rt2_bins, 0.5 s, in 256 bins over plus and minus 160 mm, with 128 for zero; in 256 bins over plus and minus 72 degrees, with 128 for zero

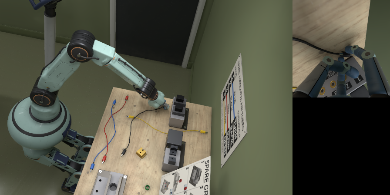R 556 95 12, 42 28 -87, 71 49 50, 28, tips 0 28 102, 18 8 147, -16 9 147. Camera 453 -812 1137, 1 65 -76, 99 10 10

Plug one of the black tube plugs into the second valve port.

0 128 128 128 128 128 128 249 128 128 128 112 120 120 142 119 120
